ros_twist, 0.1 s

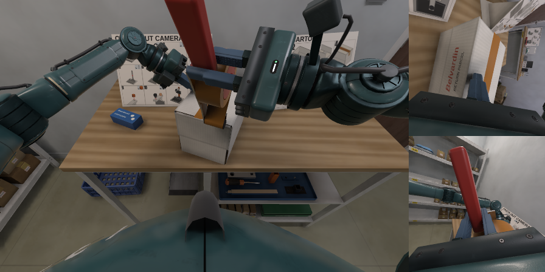R 361 9 1240, 39 92 0, 79 -33 52, 22. L 591 32 1054, 6 -75 -66, -27 -65 71, 0. Base. Head 0 48. Camera 108 0 1357, 67 0 -74, 0 -100 0

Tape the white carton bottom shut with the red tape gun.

right_twist: {linear: {x: 0.113, y: -0.127, z: 0.045}, angular: {x: 0.11, y: 0.12, z: 0.02}}
right_gripper: {position: 0.000}
left_twist: {linear: {x: 0.000, y: 0.000, z: 0.000}, angular: {x: 0.00, y: 0.00, z: 0.00}}
left_gripper: {position: 0.000}
cmd_vel: {linear: {x: 0.000, y: 0.000}, angular: {z: 0.00}}
head: {pan: 0.00, tilt: 0.00}
